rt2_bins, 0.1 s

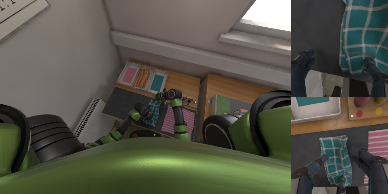R 386 -132 83, 2 5 -100, -39 -92 -6, 53, tips 0 -35 146, 12 34 147, -12 34 147. L 273 -5 29, 7 19 -98, -39 -90 -20, 119, tips 0 68 145, 12 -67 147, -12 -68 146. Base. Head -3 66. Camera 91 -4 877, 41 -2 -91, -5 -100 0

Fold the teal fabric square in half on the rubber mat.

0 128 128 128 128 128 128 148 128 128 128 128 128 128 128 128 128 128 128 128 128 128 128 13 128 128 128 128 128 128 128 128 128 128 128 128 128 128
